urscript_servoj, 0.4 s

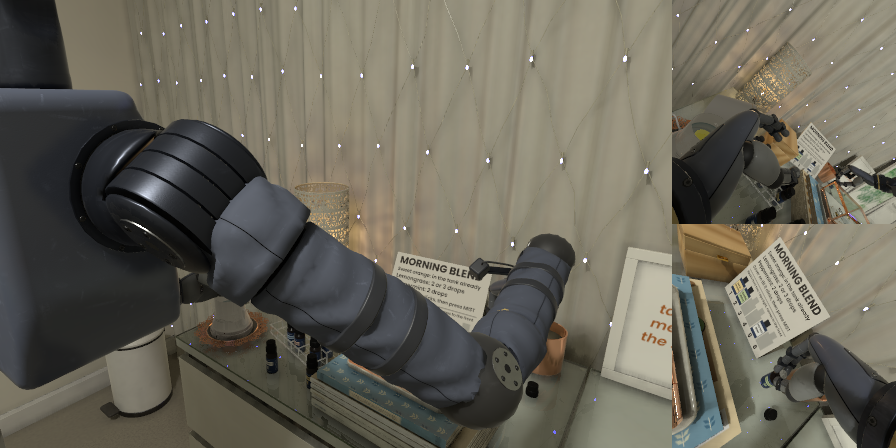R joints 36 40 -16 70 64 -70 -39, 622 -377 114, 1 -1 -100, 81 59 0, 5, tips 15 36 124, 24 55 126, 6 59 126, -10 42 56, -21 41 51. L joints 53 57 -117 123 110 64 30, 417 100 177, 44 -90 -5, -90 -44 -1, 50, tips 15 -15 125, 24 -79 126, 6 -79 126, -10 -40 66, -21 -39 60. Torso joints 750. Base. Camera -145 -527 545, 78 55 -28, 57 -82 -1
servoj([0.6263, 0.6908, -0.2839, 1.2232, 1.1215, -1.2269, -0.6765]) # right
rq_move(240) # right
set_thumb([0.015, 0.036, 0.124]) # right
set_index([0.024, 0.055, 0.126]) # right
set_middle([0.006, 0.059, 0.126]) # right
set_ring([-0.010, 0.042, 0.056]) # right
set_little([-0.021, 0.041, 0.051]) # right
servoj([0.9171, 0.9907, -2.0434, 2.1553, 1.9177, 1.1242, 0.5288]) # left
rq_move(123) # left
set_thumb([0.015, -0.015, 0.125]) # left
set_index([0.024, -0.079, 0.126]) # left
set_middle([0.006, -0.079, 0.126]) # left
set_ring([-0.010, -0.040, 0.066]) # left
set_little([-0.021, -0.039, 0.060]) # left
set_torso([0.750])
set_base([0.000, 0.000, 0.0000])

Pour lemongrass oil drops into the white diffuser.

servoj([0.6055, 0.7171, -0.2952, 1.5522, 1.0662, -1.3524, -0.3831]) # right
rq_move(255) # right
set_thumb([0.017, 0.049, 0.119]) # right
set_index([0.023, 0.048, 0.123]) # right
set_middle([0.005, 0.051, 0.122]) # right
set_ring([-0.011, 0.043, 0.055]) # right
set_little([-0.021, 0.041, 0.050]) # right
servoj([0.9147, 0.9861, -2.0419, 2.1534, 1.9208, 1.1262, 0.5259]) # left
rq_move(122) # left
set_middle([0.006, -0.079, 0.125]) # left
set_ring([-0.010, -0.040, 0.065]) # left
set_base([0.000, 0.000, 0.0004])
